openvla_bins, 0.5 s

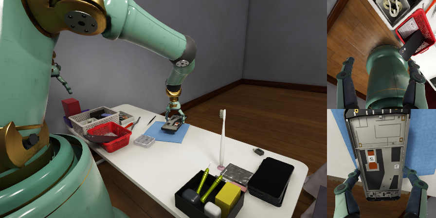R 52 54 822, 6 93 35, -90 -10 42, 67, tips 0 -40 97, 0 38 97. L -388 -60 654, 6 93 35, 100 -6 -2, 83, tips 0 50 96, 0 -49 97. Camera 383, -6 -93 -35

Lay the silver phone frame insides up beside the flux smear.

170 147 58 128 128 128 159 128 128 128 128 128 128 128 128 128 128 128 128 255 128 128 128 128 128 128
